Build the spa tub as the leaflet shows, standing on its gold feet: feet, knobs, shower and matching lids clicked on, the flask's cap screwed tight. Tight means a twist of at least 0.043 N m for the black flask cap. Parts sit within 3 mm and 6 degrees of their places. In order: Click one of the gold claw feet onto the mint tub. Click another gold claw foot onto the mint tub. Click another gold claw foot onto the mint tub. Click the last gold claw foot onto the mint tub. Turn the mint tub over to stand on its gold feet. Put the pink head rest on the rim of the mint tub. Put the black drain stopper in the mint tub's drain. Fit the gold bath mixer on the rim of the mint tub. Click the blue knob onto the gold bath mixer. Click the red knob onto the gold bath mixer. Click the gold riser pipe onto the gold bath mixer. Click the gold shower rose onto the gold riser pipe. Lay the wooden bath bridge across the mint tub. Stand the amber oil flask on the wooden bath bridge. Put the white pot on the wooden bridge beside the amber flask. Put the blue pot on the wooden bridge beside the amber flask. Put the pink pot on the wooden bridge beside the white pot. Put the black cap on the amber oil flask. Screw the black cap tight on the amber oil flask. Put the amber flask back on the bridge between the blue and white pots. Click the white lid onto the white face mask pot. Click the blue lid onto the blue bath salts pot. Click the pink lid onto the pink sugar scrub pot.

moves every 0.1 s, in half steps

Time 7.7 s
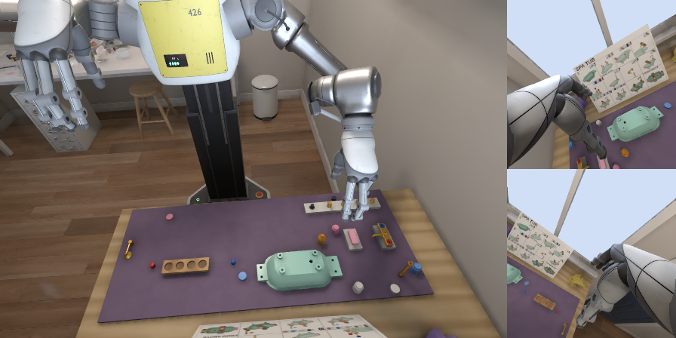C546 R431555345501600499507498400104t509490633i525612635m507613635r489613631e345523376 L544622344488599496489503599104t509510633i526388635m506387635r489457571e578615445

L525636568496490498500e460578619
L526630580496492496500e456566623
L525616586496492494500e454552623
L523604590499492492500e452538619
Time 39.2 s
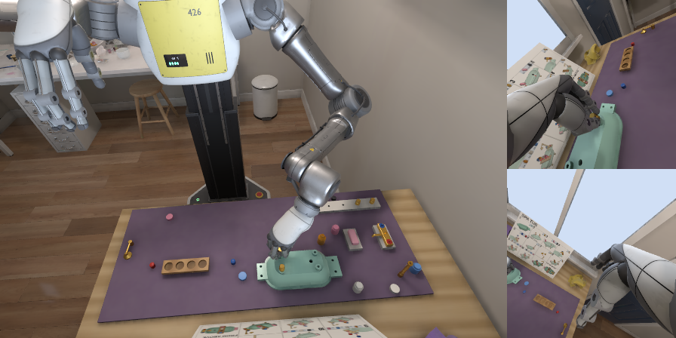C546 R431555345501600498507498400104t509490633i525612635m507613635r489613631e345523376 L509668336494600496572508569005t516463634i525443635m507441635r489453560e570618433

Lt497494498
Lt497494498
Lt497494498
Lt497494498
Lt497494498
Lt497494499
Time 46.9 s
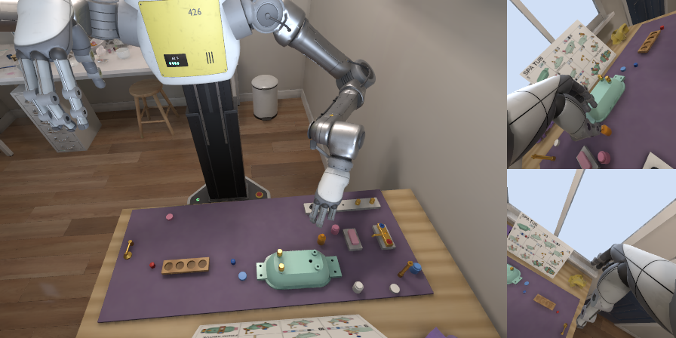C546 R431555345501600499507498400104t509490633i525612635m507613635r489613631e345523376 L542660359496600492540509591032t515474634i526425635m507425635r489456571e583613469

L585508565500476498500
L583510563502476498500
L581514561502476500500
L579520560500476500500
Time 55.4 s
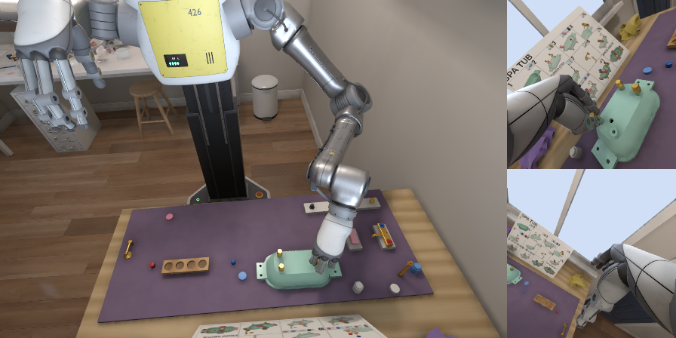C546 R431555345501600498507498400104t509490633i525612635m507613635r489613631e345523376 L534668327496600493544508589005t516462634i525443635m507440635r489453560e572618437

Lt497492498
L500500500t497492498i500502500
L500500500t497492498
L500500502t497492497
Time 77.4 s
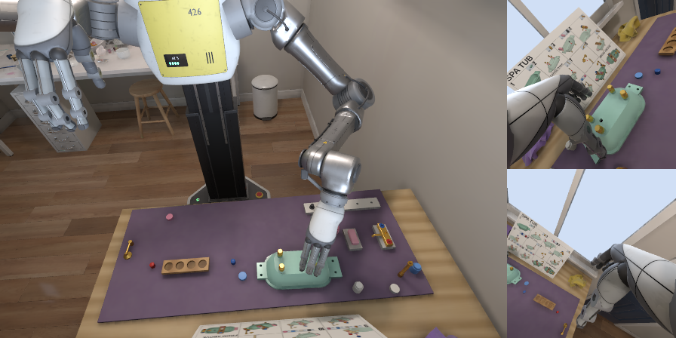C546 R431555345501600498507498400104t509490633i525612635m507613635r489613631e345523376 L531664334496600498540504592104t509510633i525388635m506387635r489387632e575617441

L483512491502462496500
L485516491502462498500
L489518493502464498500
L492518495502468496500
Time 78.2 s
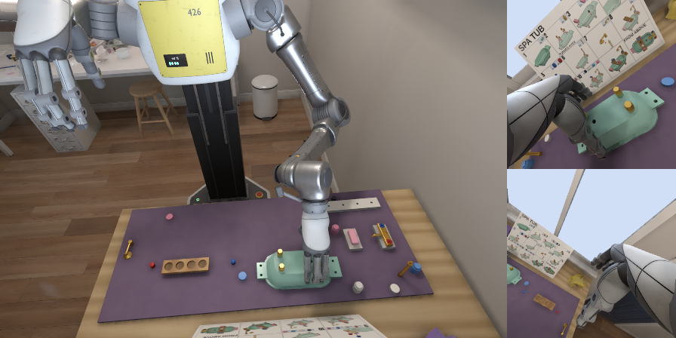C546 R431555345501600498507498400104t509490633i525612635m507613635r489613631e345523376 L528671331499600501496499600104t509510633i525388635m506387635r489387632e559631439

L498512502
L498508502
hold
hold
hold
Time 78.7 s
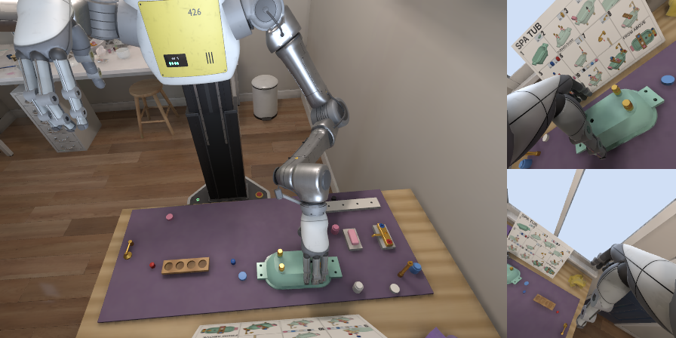C546 R431555345501600498507498400104t509490633i525612635m507613635r489613631e345523376 L527672331499600501497499600104t509510633i525388635m506387635r489387632e558631439

L502520500
L504542500
L502546500498500500500
L498538500
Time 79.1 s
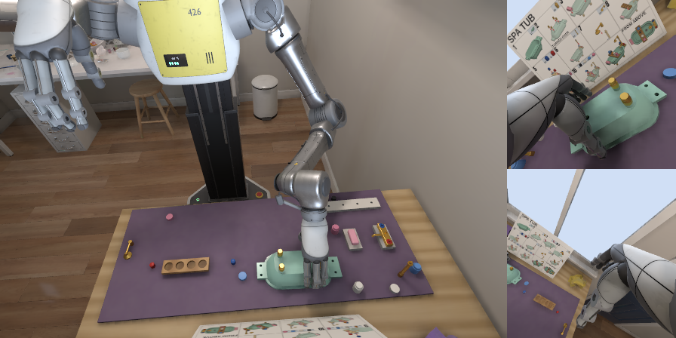C546 R431555345501600498507498400104t509490633i525612635m507613635r489613631e345523376 L528679331499600501497499600104t509510633i525388635m506387635r489387632e556633440

L498526502
L500516502
L500508502
L498504502
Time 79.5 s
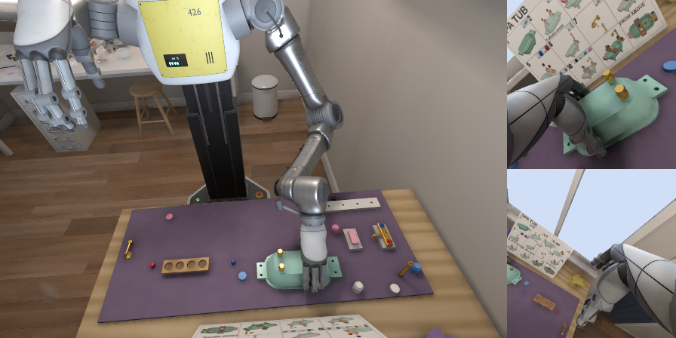C546 R431555345501600498507498400104t509490633i525612635m507613635r489613631e345523376 L528684331499600500497500600104t509510633i525388635m506387635r489387632e554634441

hold
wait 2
Rt500499500i500502500
Rt499492497i500511495m500506497r500503499
Rt498482491i500521487m500512493r500509495
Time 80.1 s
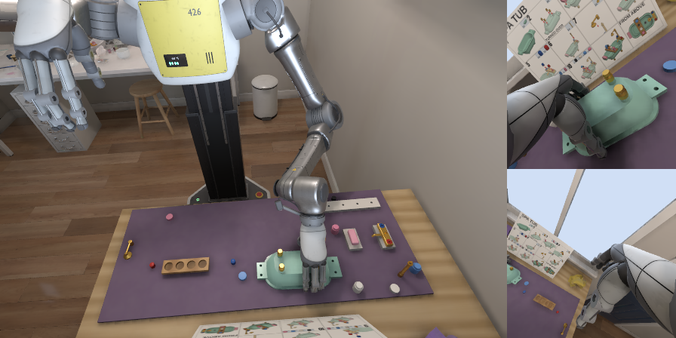C546 R431555345501600498507498400104t509488632i525614634m507614635r489614631e345523376 L528684331499600500497500600104t509510633i525388635m506387635r489387632e554634441

Rt497476485i500526481m500525482r500517489
Rt498479486i500520481m500524481r500525481
Rm500516486r500518485
Rm500507493
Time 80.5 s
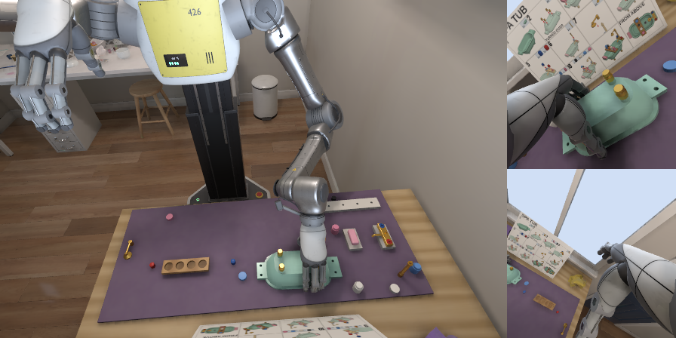C546 R431555345501600498507498400104t506465620i525641614m507641615r489638614e345523376 L528684331499600500497500600104t509510633i525388635m506387635r489387632e554634441

Rt500497496i500502498r500505494
Rt500498497
hold
hold
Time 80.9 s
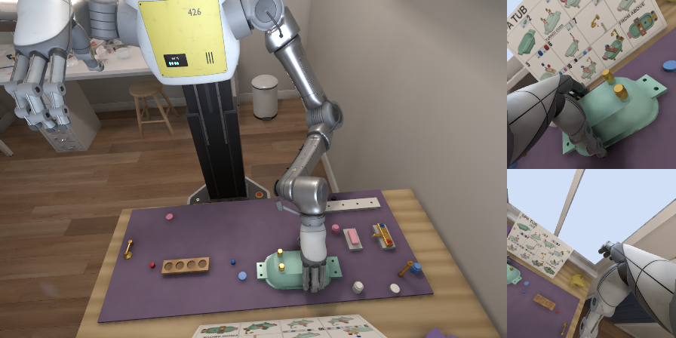C546 R431555345501600498507498400104t506461615i525642612m507643612r488643608e345523376 L528684331499600500497500600104t509510633i525388635m506387635r489387632e554634441

Lt501494501i500506501m500504500r500503500
Lt501493501i500508501m500505500r500505500
Lt501494500m500505500
Lt501496500i500504500m500505500r500504500
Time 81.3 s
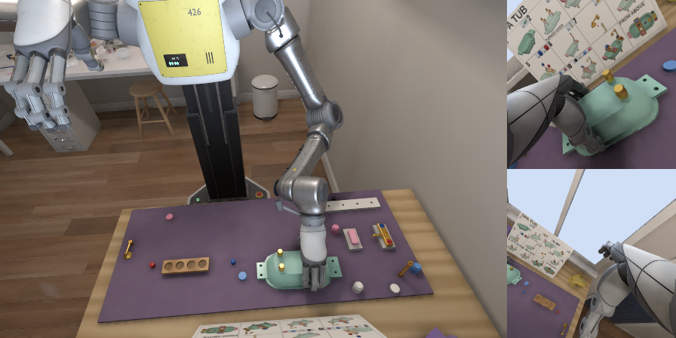C546 R431555345501600498507498400104t506461615i525642612m507643612r488643608e345523376 L528684331499600500497500600093t510503634i525396636m506393635r489392632e554634441

Lt501496500i500504500m500505500r500504500
L500498502t501495500i500504500m500505500
Lt500499500i500504500m500505500r500504500
Li500499500m500505500r500504500
Lt500498500i499500500m501500500r500504500
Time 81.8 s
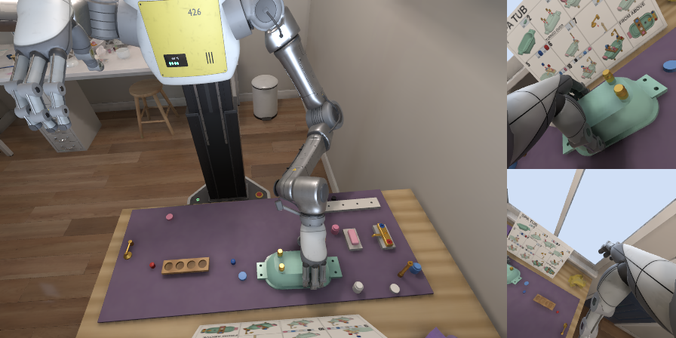C546 R431555345501600498507498400104t506461615i525642612m507643612r488643608e345523376 L528684331499600500497500600087t510502633i525398635m506399635r489398632e554634441

Lt501488501i499504500m500501500r500506500
Lt501479501i499510501m500504500
Lt501474500i500513501m500507500r500502500
Lt501475500r500503500
L500494502t501475500i500513501m500507500
L500490502t501476500
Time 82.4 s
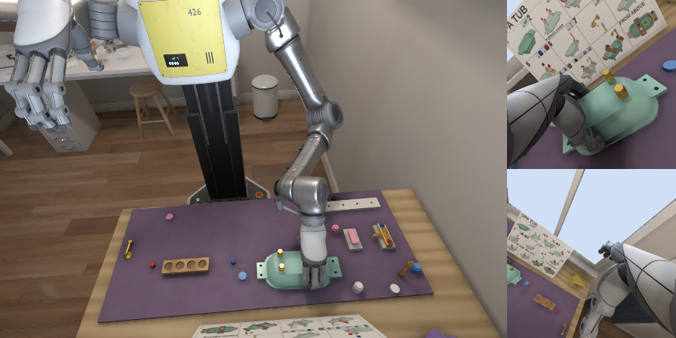C546 R431555345501600498507498400104t506461615i525642612m507643612r488643608e345523376 L528684331499600500497500600084t510499634i525399636m507399635r489399631e554634441

L500482502t501476500
L498472502t501476500
L498460502500502502500t501476500
L500444502499502508500t501476500
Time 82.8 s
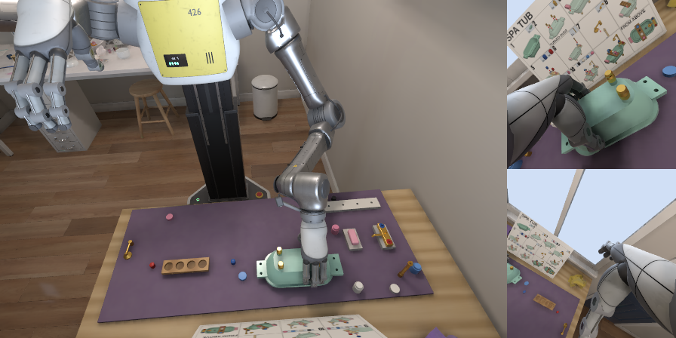C546 R431555345501600498507498400104t506461615i525642612m507643612r488643608e345523376 L528679331499600500497500600084t510499634i525400636m507399635r489399631e556633440

L498428502497504514500t501476500
L494416504494506520500t501476500
L488408505494506524500t501476500
L479402506494508526500t501476500
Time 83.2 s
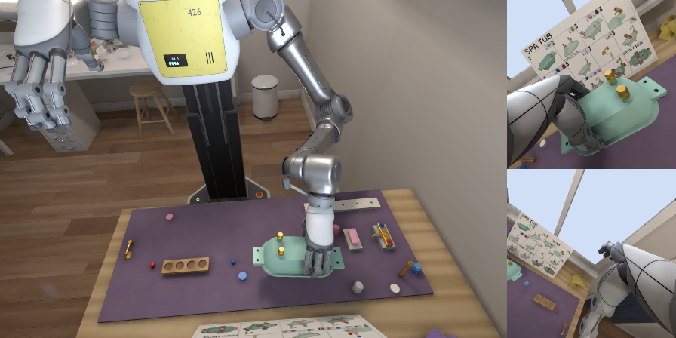C546 R431555345501600498507498400104t506461615i525642612m507643612r488643608e345523376 L526662331486599497500503600084t510499634i525400636m507399635r489399631e562629441

L469402508494508528500t501476500
L461406509496508530500t501476500r500504500
L451412510495510532500t501476500
L443418512493510532500t501476500
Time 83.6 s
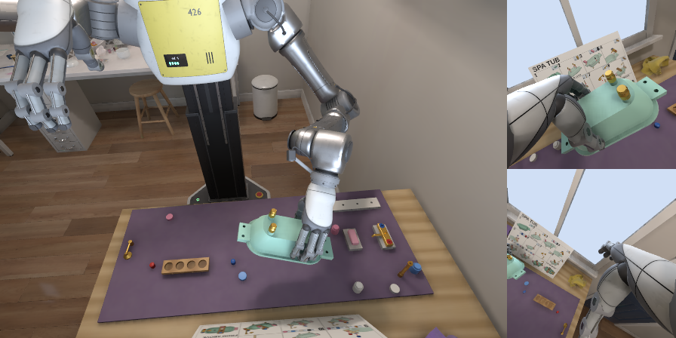C546 R431555345501600498507498400104t506461615i525642612m507643612r488643608e345523376 L517643332465594494506508600084t510499634i525400636m507399635r489399631e566626440

L435426513493508532500t501476500
L427434514493508532500t501476500
L421442514493508532500t501476500
L417450513491510533500t501476500
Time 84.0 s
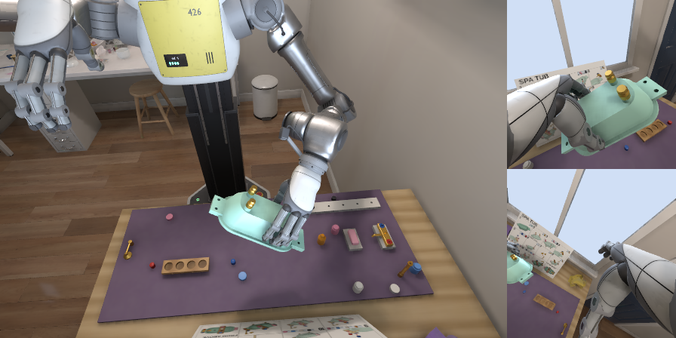C546 R431555345501600498507498400104t506461615i525642612m507643612r488643608e345523376 L502628335445583492509515598084t510499634i525400636m507399635r489399631e562628439

L413456515491510533500t501476500
L413462515493510534500t501476500
L421470514493508534500t501476500
L433478513494508530500t501476500
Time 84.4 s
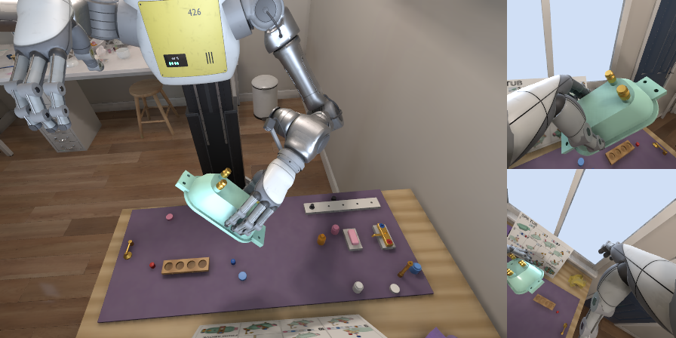C546 R431555345501600498507498400104t506461615i525642612m507643612r488643608e345523376 L483620337426566493511523597084t510499634i525400636m507399635r489400631e553634439

L447482510494508526500t501476500
L463486507494506522500t501476500
L477490506497504518500t501476500
L488494505497502512500t501476500
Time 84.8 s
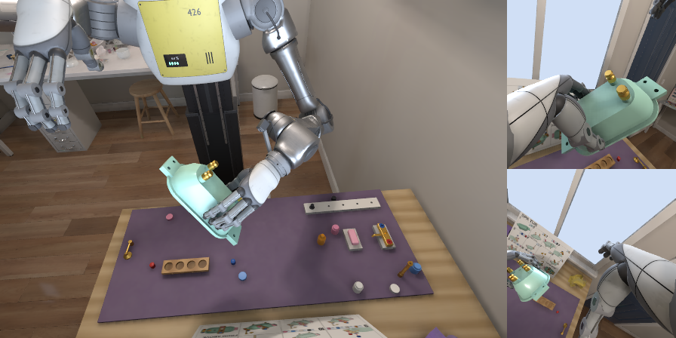C546 R431555345501600498507498400104t506461615i525642612m507643612r488643608e345523376 L474617339416554494512528595084t510499634i525400636m507399635r489400631e547638440

L494494504497502508500t501476500
Lt501476500
L500496502500500502500t501476500
L500498502500500502500t501476500
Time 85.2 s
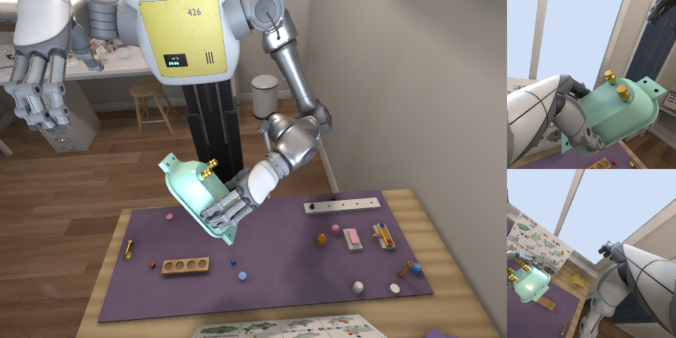C546 R431555345501600498507498400104t506461615i525642612m507643612r488643608e345523376 L473616339414550494511530595084t510499634i525400636m507399635r489400631e547639441

Lt501476500
Lt501476500
Lt501476500
Lt501476500i499512500
Lt501476500
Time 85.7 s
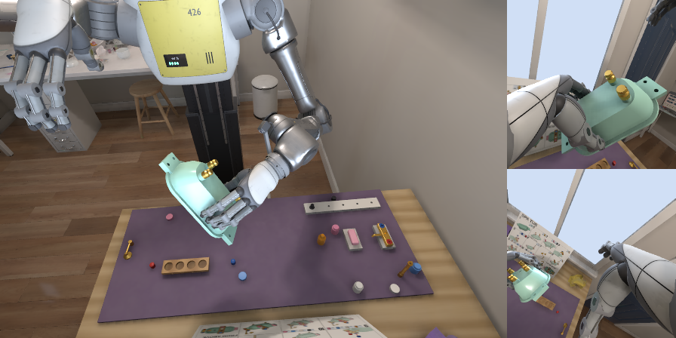C546 R431555345501600498507498400104t506461615i525642612m507643612r488643608e345523376 L473616339413549495511530595084t510499634i525400636m507399635r489400631e547639441

L502498504t501476500r500504501
Lt501476500
Lt501476500
Lt501476500r500503500
Lt501476500
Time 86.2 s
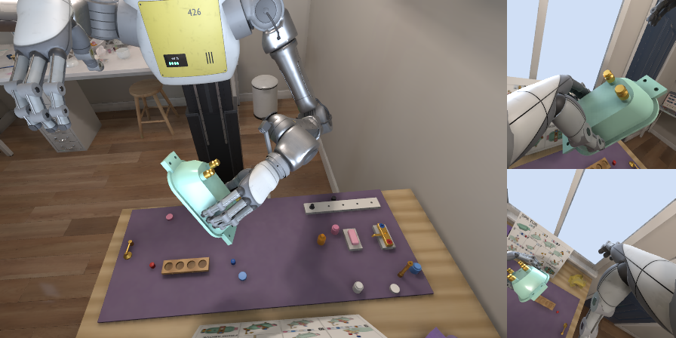C546 R431555345501600498507498400104t506461615i525642612m507643612r488643608e345523376 L473616339413549495511530595084t510499634i525400635m507399635r489400632e547639441

Lt501476500
R502500506502498500500 Lt501476500
R505502516504496498500 Lt501476500
R508506529510494495500e496502502 Lt501476500
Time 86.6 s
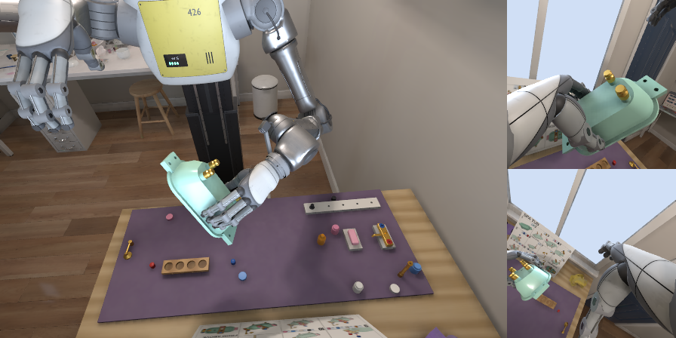C546 R432555346502600500509500400104t506461615i525642612m507643612r488643608e345524376 L473616339413549495511530595084t510499634i525400635m507399635r489399632e547639441

R513510543517492493500e494498504 Lt501476500
R517512560523488490500e494500504 Lt501476500
R520510574529486486500e490502505 Lt501476500
R521508588537484485500e487502507 Lt501476500
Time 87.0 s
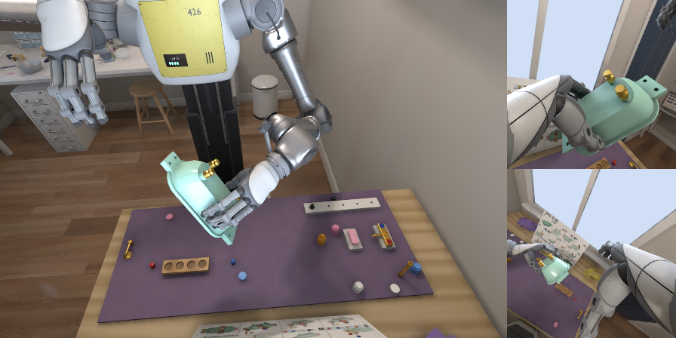C546 R436557359508598516517515403104t506461615i525642612m507643612r488643608e343523377 L473616339413549495511530595084t510499634i525400635m507399635r489399632e547639441

R522502602544484481500e489502507 Lt501476500
R523492612550484480500e485500509 Lt501476500
R523478620556486476500e481500511 Lt501476500
R520462624562490475500e481502511 Lt501476500
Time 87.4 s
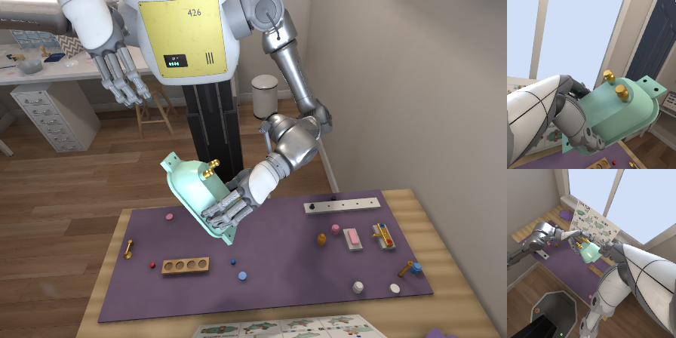C546 R441555384517585550532543416104t506461615i525643612m507643612r489643608e340522380 L473616339413549495511530595084t510499634i525400635m507399635r489399632e547639441

R518446622566494475500e481502511 Lt501476500
R519430616570498474500e481504511 Lt501476500
R518412602576502474500e479504512 Lt501476500
R515398585580508476500e477504514 Lt501476500m499506500
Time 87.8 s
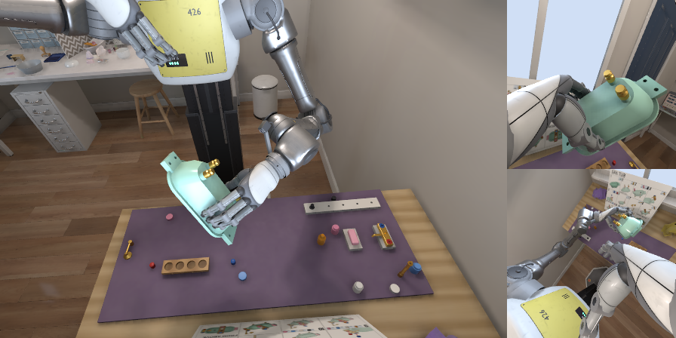C546 R446538410528546584544572446104t506461615i525643612m507643612r489643608e336521382 L473616339413549495511530595084t510499634i525400635m507399635r489399632e547639441

R515388565582512478500e479504514 Lt501476500
R515384541582514480500e481506513 Lt501476500
R517384515581518484500e481506511 Lt501476500
R517392489581522488500e481508511 Lt501476500
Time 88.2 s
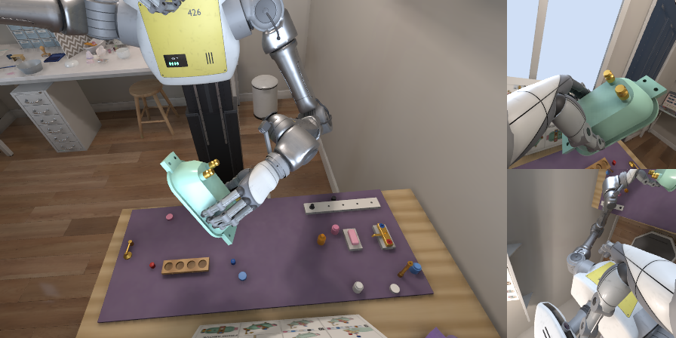C546 R450510419540489591551585488104t506461615i525643612m507643612r489643608e332520386 L473616339413550495511530595084t510499634i525400635m506399635r489400632e547639441

R516404469579524492500e481506513 Lt501476500
R516418451577524496500e483504513 Lt501476500
R515434439574524500500e483504513 Lt501476500
R514452431568524501500e483504513 Lt501476500
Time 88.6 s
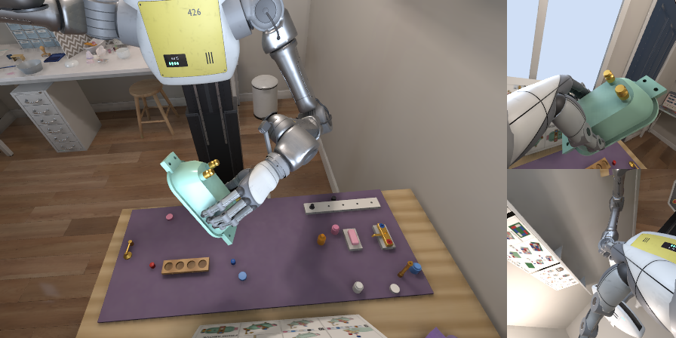C546 R455490407553444563554580526104t506461615i525643612m507643612r489643608e329520389 L473616339413550495511530595084t510499634i525400635m506399635r489400632e547639441

R512468427562524503500e485504511 Lt501476500
R510482431556522504500e487504509 Lt501476500
R507494436550518506500e487502509 Lt501476500
R504502446544516507500e493502507 Lt501476500
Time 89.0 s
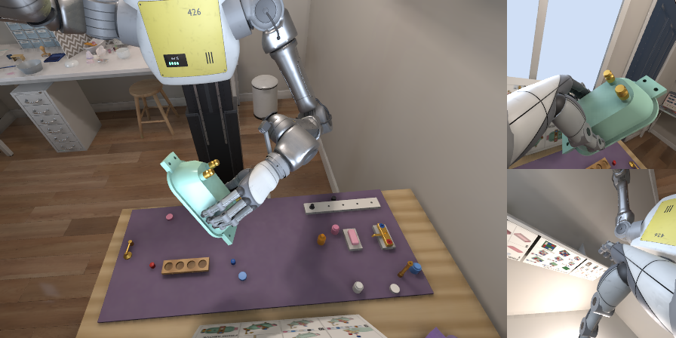C546 R457485390562427527557566548104t506461615i525643612m507643612r489643608e326520391 L473616339413550495511530595084t510499634i525400635m506399635r489400632e547639441

R503506456536514507500e491502507 Lt500476500
R503506466526510506500e496502504 Lt500476500
R502504480516506503500e498500502 Lt500476500
R501502492508504501500 Lt500476500
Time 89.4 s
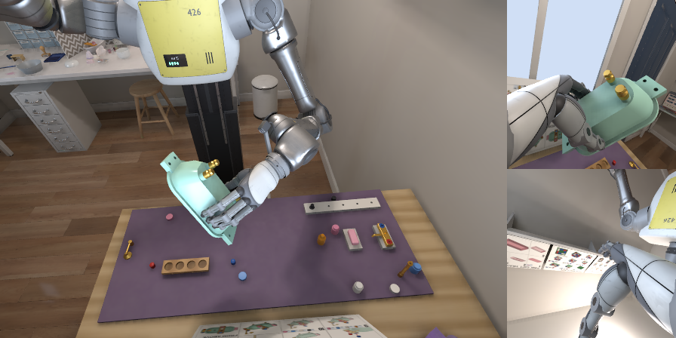C546 R458486380566426509558559556104t506461615i525643612m507643612r489643608e325520392 L473616339413550495511530595084t510499634i525400635m506399635r489400632e547639441

R500500500504502500500 Lt500476500
Lt500476500
Lt500476500
Lt500476500
Lt500476500
Lt500476500
R502496506 Lt500476500
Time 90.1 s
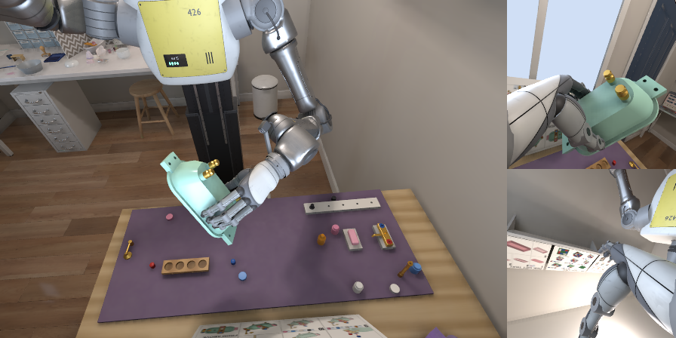C546 R458486379567426506559557557104t506461615i525643612m507643612r489643608e325520392 L473616339413550495511530595084t510499634i525400635m506399635r489400632e547639441

Lt500476500
R500498506 Lt500476500
Lt500476500m500506500
Lt500476500
Lt500476500
R502500500502500500500 Lt500476500
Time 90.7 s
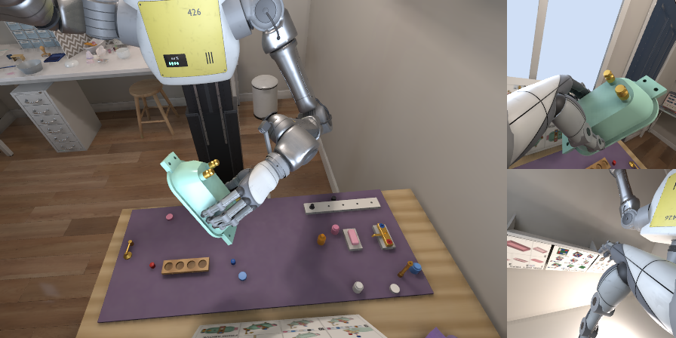C546 R458486380567426506559557557104t506461615i525643612m507643612r489643608e325520393 L473616339413550495511530595084t510499634i525400635m506399635r489400632e547639441

R507502491508500501500 Lt500476500r500504500
R512508477516502503500e509518483 Lt499476500
R517514461526504504500e514530475 Lt499476500
R522522446536502505500e519544465 Lt499476500
